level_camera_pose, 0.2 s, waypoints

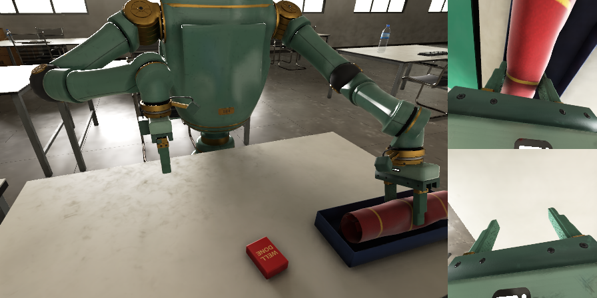R -154 327 543, 0 100 0, 32 0 -95, 90. L 407 401 419, 10 93 -34, -28 36 89, 52. Base. Camera 461, 0 48 87, 100 0 0
R461582386500600500532500405090 L602600355510593466472536589052 B500500500

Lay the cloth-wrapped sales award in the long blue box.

L602601356510594468472534590047
